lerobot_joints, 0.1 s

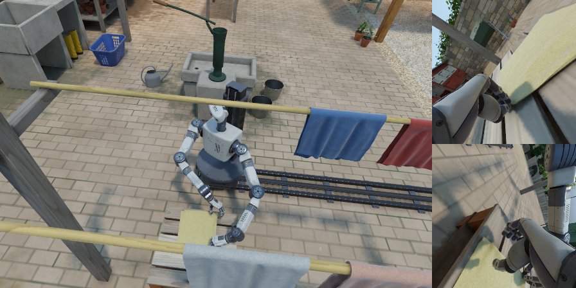R joints 77 -13 -93 64 95 -42 -59, 478 302 305, 34 23 -91, -51 86 2, 60, tips 15 9 124, 21 84 126, 4 85 126, -13 85 122, -28 87 109. L joints 61 53 -67 49 135 -51 -96, 687 426 277, 39 -11 -91, -49 82 -31, 0, tips 15 -36 122, 21 -46 124, 4 -44 124, -12 -47 121, -28 -49 109. Torso joints 97. Base. Camera 1311 827 2065, -57 -39 -72, -60 80 4
{"right_j1.pos": 76.9, "right_j2.pos": -12.6, "right_j3.pos": -93.0, "right_j4.pos": 63.9, "right_j5.pos": 94.7, "right_j6.pos": -42.1, "right_j7.pos": -59.3, "right_grip.pos": 62, "right_thumb_x.pos": 14.8, "right_thumb_y.pos": 9.4, "right_thumb_z.pos": 124.4, "right_index_x.pos": 20.6, "right_index_y.pos": 83.7, "right_index_z.pos": 125.8, "right_middle_x.pos": 4.3, "right_middle_y.pos": 84.6, "right_middle_z.pos": 125.5, "right_ring_x.pos": -12.8, "right_ring_y.pos": 85.2, "right_ring_z.pos": 121.7, "right_little_x.pos": -27.9, "right_little_y.pos": 86.6, "right_little_z.pos": 109.3, "left_j1.pos": 60.8, "left_j2.pos": 53.1, "left_j3.pos": -66.9, "left_j4.pos": 48.7, "left_j5.pos": 134.6, "left_j6.pos": -50.7, "left_j7.pos": -96.0, "left_grip.pos": 0, "left_thumb_x.pos": 14.7, "left_thumb_y.pos": -35.6, "left_thumb_z.pos": 122.3, "left_index_x.pos": 21.1, "left_index_y.pos": -46.4, "left_index_z.pos": 124.3, "left_middle_x.pos": 4.1, "left_middle_y.pos": -44.3, "left_middle_z.pos": 123.7, "left_ring_x.pos": -12.1, "left_ring_y.pos": -47.3, "left_ring_z.pos": 121.4, "left_little_x.pos": -27.8, "left_little_y.pos": -49.0, "left_little_z.pos": 109.3, "t1.pos": 96.9, "forward.pos": 0.0, "left.pos": 0.0, "turn_left.pos": 0.0}

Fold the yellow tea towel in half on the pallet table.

{"right_j1.pos": 79.1, "right_j2.pos": -7.2, "right_j3.pos": -92.8, "right_j4.pos": 69.4, "right_j5.pos": 93.6, "right_j6.pos": -44.1, "right_j7.pos": -58.6, "right_grip.pos": 63, "right_thumb_x.pos": 15.0, "right_thumb_y.pos": 8.8, "right_thumb_z.pos": 124.2, "right_index_x.pos": 20.5, "right_index_y.pos": 83.9, "right_index_z.pos": 125.8, "right_middle_x.pos": 4.3, "right_middle_y.pos": 84.7, "right_middle_z.pos": 125.5, "right_ring_x.pos": -12.7, "right_ring_y.pos": 85.2, "right_ring_z.pos": 121.6, "right_little_x.pos": -27.9, "right_little_y.pos": 86.6, "right_little_z.pos": 109.3, "left_j1.pos": 60.8, "left_j2.pos": 53.1, "left_j3.pos": -66.9, "left_j4.pos": 48.6, "left_j5.pos": 134.5, "left_j6.pos": -50.7, "left_j7.pos": -96.0, "left_grip.pos": 0, "left_thumb_x.pos": 20.1, "left_thumb_y.pos": -68.2, "left_thumb_z.pos": 104.8, "left_index_x.pos": 17.9, "left_index_y.pos": -25.2, "left_index_z.pos": 112.2, "left_middle_x.pos": 5.4, "left_middle_y.pos": -35.6, "left_middle_z.pos": 118.3, "left_ring_x.pos": -12.1, "left_ring_y.pos": -47.2, "left_ring_z.pos": 121.4, "left_little_x.pos": -27.8, "left_little_y.pos": -49.2, "left_little_z.pos": 109.3, "t1.pos": 96.9, "forward.pos": 0.0, "left.pos": 0.1, "turn_left.pos": 0.0}
